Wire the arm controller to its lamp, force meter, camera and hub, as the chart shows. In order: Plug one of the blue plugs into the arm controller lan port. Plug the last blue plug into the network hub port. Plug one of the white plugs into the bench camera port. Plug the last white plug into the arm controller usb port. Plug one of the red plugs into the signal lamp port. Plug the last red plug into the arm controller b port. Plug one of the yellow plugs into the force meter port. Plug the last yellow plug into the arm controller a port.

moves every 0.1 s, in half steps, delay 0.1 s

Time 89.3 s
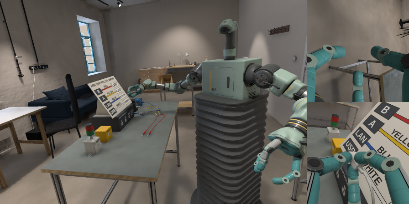C516 R443577591432512427430519569012t500481646i510497644m488497645e551585626 L576596356428562468444421475046t500531647i526485646m473485646e682585390

R460412570500552546500
R468416574497554543500
R474420576494558541500
R480426578490560538500e500530480
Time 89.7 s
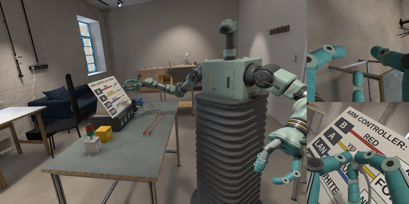C516 R435563603414491450449501586012t500481646i510497644m488497645e551591622 L576596356428562468444421475046t500531647i526485646m473485646e682585390

R488432580488560534500e508512493
R495444578488558529500e521476522
R505456562489548524500e534430554
R511466544490536523500e533412562
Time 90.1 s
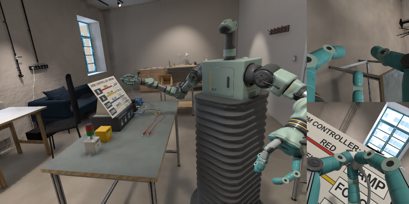C516 R432551618406472482481500598012t500481646i510497644m488497645e552594621 L576596356428562468444421475046t500531647i526485646m473485646e682585390

R513476535491530518500e521424547
R513480535489532517500
R519486543485542519500
R529494553480552520500
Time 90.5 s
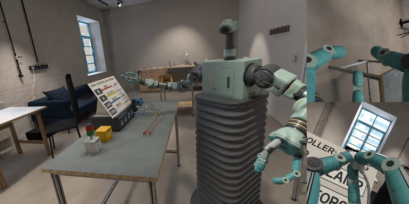C516 R434546625408461502500504600012t500481646i510497644m488497645e557581629 L576596356428562468444421475046t500531647i526485646m473485646e682585390

R542506553477560520500
R553522546474562517500
R562546531473562515500
R567566515474560510500
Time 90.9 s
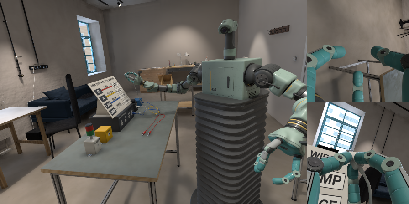C516 R439546634419453535530518594012t500481646i510497644m488497645e555587626 L576596356428562468444421475046t500531647i526485646m473485646e682585390

R568588495476558501500
R564604474478552496500
R556618455481544485500
R545624439484534478500
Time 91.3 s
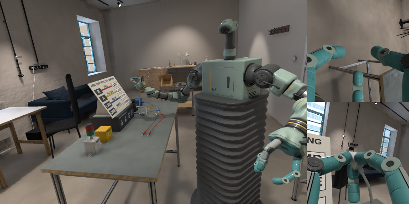C516 R451560636437458565558531576012t500481646i510497644m488497645e554604613 L576596356428562468444421475046t500531647i526485646m473485646e682585390

R534626428488524470500
R522628420490516467500e512558426
R512626413491506463500e511538450
R506624408492500458500e505520474
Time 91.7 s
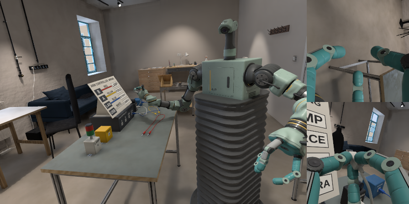C516 R457582625444473578574527562012t500481646i510497644m488497645e555617598 L576596356428562468444421475046t500531647i526485646m473485646e682585390

R504620404493494457500e500506490
R503618403495492455500e492500497
R500614409495488458500e489502491
R494608417497488462500e483502489
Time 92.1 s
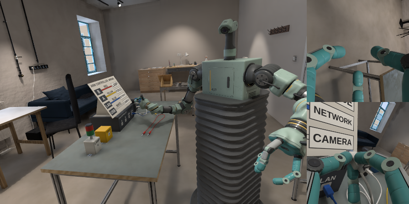C516 R457603609438490578577511563012t500481646i510497644m488497645e556620595 L576596356428562468444421475046t500531647i526485646m473485646e682585390

R488598435496490469500e477500487
R480586454497492478500
R473570476498494486500
R469556494
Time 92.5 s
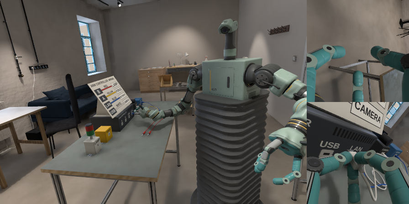C516 R455621596433504574574497567012t500481646i510497644m488497645e552620593 L576596356428562468444421475046t500531647i526485646m473485646e682585390

R475538503
R481526505
hold
hold
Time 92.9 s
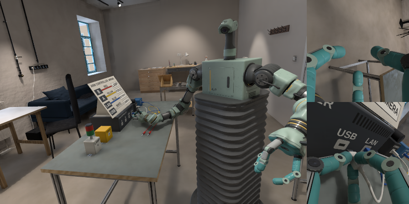C516 R451629595432506573573495568012t500481646i510497644m488497645e549620591 L576596356428562468444421475046t500531647i526485646m473485646e682585390

hold
R502500501
hold
R500500503
R495500503498502496500
R489500504498502493500
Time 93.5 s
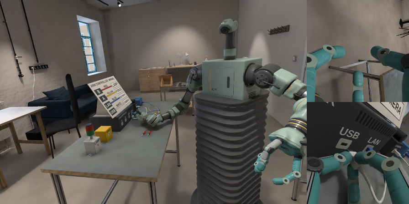C516 R450630595432506573573495568012t500481646i510497644m488497645e549620591 L576596356428562468444421475046t500531647i526485646m473485646e682585390

R481500505497504490500
R475500506499504489500
R474500507
R477498507
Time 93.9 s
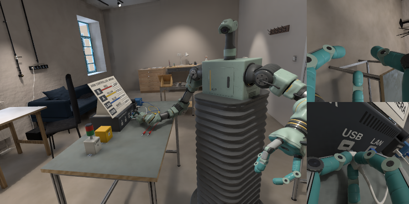C516 R447631596434510574574493567012t500481646i510497644m488497645e546619589 L576596356428562468444421475046t500531647i526485646m473485646e682585390

R481498505
R486498505
hold
hold
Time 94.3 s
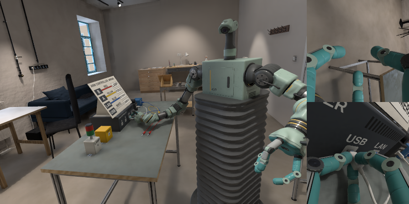C516 R444631597434512575574491567011t500481646i509498644m488497645e543619589 L576596356428562468444421475046t500531647i526485646m473485646e682585390

hold
hold
R498500503
R503500502
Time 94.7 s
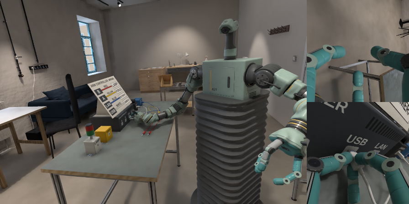C516 R444631597434512575574491567011t500482646i509498644m487497645e543618588 L576596356428562469444421475046t500531647i526485646m473485646e682585390

R507500501
R511500499
hold
R506500499
